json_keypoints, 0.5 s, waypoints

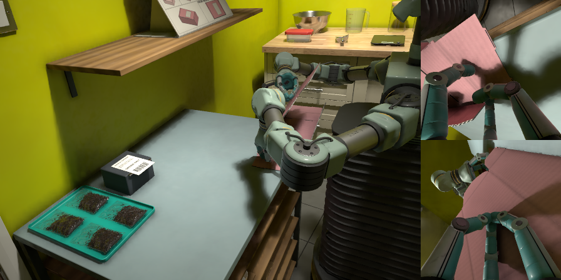R 425 -31 929, -36 89 -28, -64 -46 -62, 0, tips 0 -5 146, 6 2 146, -4 3 147. L 392 258 813, 3 -21 -98, -7 97 -21, 49, tips 0 -21 117, 31 -20 145, -32 -21 147. Base. Camera 87 1147 1413, 45 -75 -48, -88 -47 -8
{"right": {"points": [468.9, -137.2, 963.1, 431.7, -26.1, 935.3, 419.0, -35.2, 922.9], "thumb": [0.0, -5.5, 145.8], "index": [5.7, 2.5, 146.2], "middle": [-3.9, 3.1, 147.0]}, "left": {"points": [389.0, 283.7, 930.4, 390.0, 291.6, 805.9, 394.8, 224.5, 820.6], "thumb": [0.0, -21.4, 116.5], "index": [31.4, -19.5, 145.3], "middle": [-32.4, -21.5, 146.6]}, "base": [0.0, 0.0, 0.000]}

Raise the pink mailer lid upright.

{"right": {"points": [466.5, -138.4, 961.4, 444.8, -16.1, 948.6, 402.5, -47.5, 904.7], "thumb": [0.0, 24.2, 122.9], "index": [-30.8, -17.5, 108.9], "middle": [32.5, -18.6, 107.5]}, "left": {"points": [390.0, 282.4, 922.4, 389.5, 291.8, 798.0, 394.5, 224.9, 811.8], "thumb": [0.0, -21.3, 116.8], "index": [30.9, -19.0, 146.1], "middle": [-34.0, -19.2, 147.6]}, "base": [0.2, 0.0, 0.000]}
